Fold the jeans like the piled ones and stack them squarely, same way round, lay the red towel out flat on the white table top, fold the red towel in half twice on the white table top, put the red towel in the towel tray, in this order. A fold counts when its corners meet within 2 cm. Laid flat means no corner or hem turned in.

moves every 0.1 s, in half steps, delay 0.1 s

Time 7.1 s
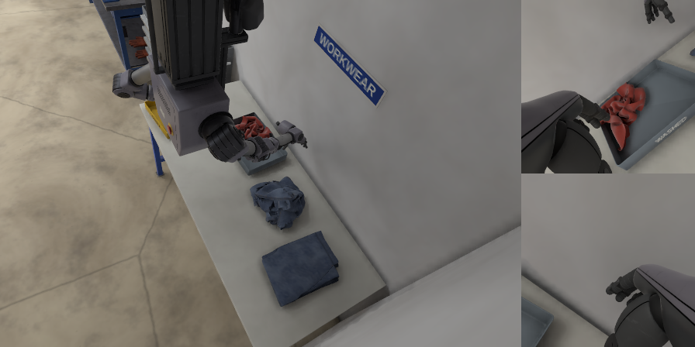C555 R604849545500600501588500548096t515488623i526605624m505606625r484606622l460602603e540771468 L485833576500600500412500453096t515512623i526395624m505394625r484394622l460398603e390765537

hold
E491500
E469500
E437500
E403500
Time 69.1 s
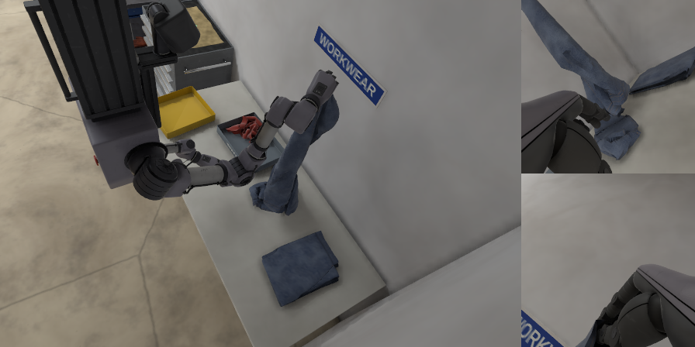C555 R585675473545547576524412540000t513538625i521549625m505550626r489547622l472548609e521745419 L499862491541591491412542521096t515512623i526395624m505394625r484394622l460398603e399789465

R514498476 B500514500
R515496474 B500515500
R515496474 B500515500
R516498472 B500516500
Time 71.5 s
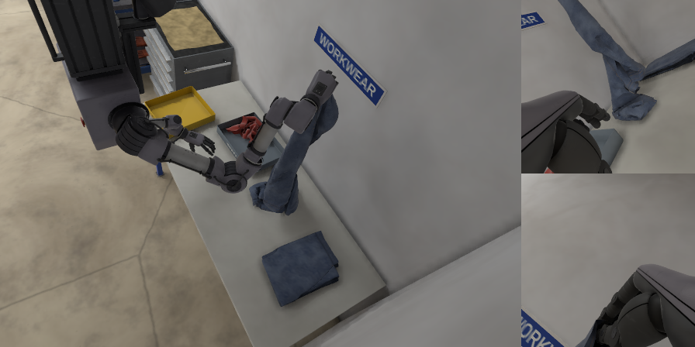C555 R585675474545547576524412540000t513538625i521549625m505550626r489547622l472548609e515741409 L478862528541591491412542521096t515512623i526395624m505394625r484394622l460398603e379789503

R517498470 B500517500
R518496469 B500517500
R517498470 B500517500
R517498470 B500516500
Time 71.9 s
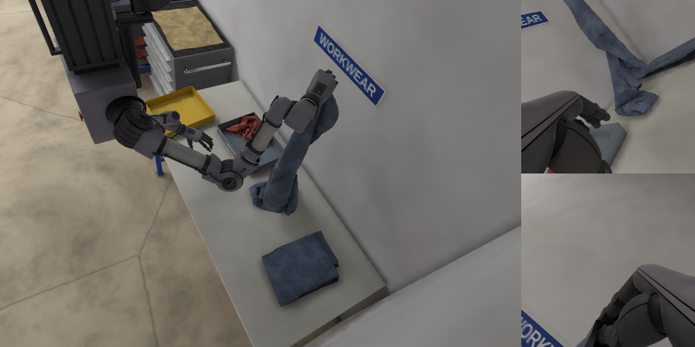C555 R585675474545547576524412540000t513538625i521549625m505550626r489547622l472548609e512739409 L475862535541591491412542521096t515512623i526395624m505394625r484394622l460398603e375789509

R516498472 B500516500
R516496472 B500516500
R515496474 B500516500
R512498475 B500514500
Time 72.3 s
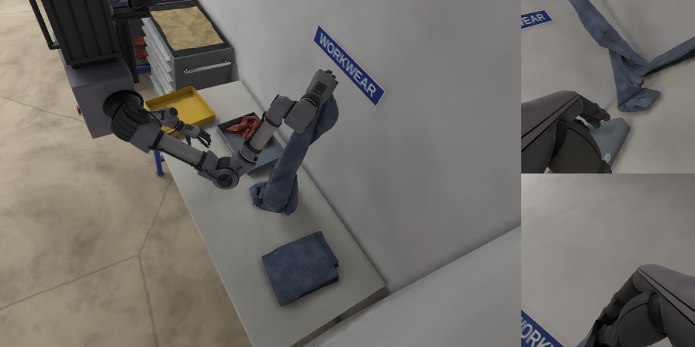C555 R585675474545547576524412540000t513538625i521549625m505550626r489547622l472548609e508736410 L471862541541591491412542521096t515512623i526395624m505394625r484394622l460398603e372789515

R513496473 B500514500
R514498476 B500514500
R514496476 B500514500
R513498477 B500513500
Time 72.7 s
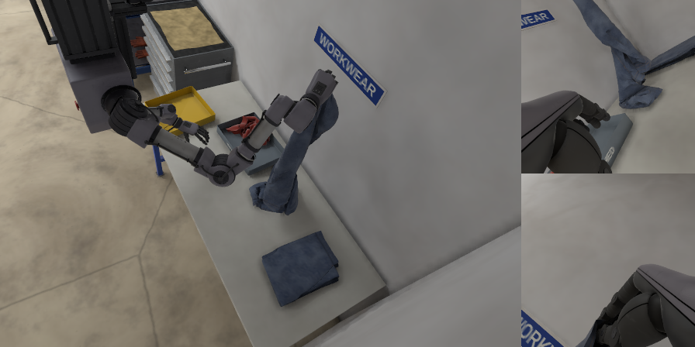C555 R585675474545547576524412540000t513538625i521549625m505550626r489547622l472548609e505734411 L469862546541591491412542521096t515512623i526395624m505394625r484394622l460398603e369789521

R513496477 B500513500
R512498479 B500512500
R512496479 B500511500
R511498481 B500511500
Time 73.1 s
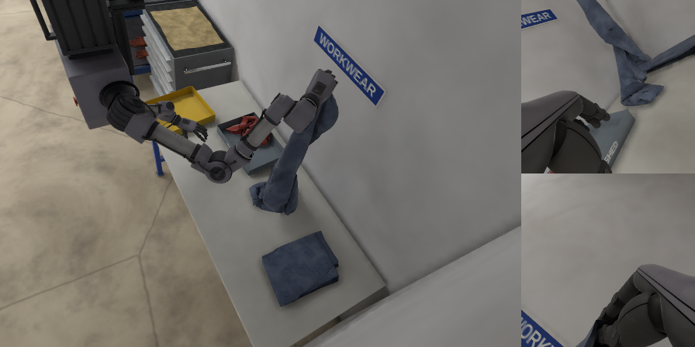C555 R585675474545547576524412540000t513538625i521549625m505550626r489547622l472548609e503732413 L466862551541591491412542521096t515512623i526395624m505394625r484394622l460398603e366789525

R510496483 B500510500
R510498483 B500509500
R510496483 B500509500
R506498485 B500509500
